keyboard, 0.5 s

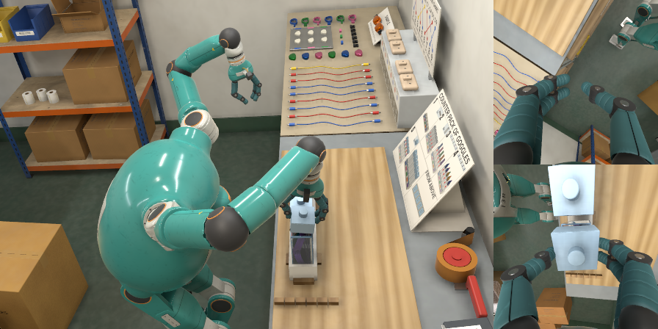R 47 983 1049, -11 99 12, 99 12 -7, 57, tips 0 -36 145, 12 38 147, -12 38 146. L -92 952 1642, 18 98 -1, -89 16 -42, 16, tips 0 17 145, 12 -16 146, -12 -16 147. Base. Camera 1220, -6 60 79, 99 11 0

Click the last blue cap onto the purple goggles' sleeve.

R> a1 f15 w2 i1 j1 x15 L> x1
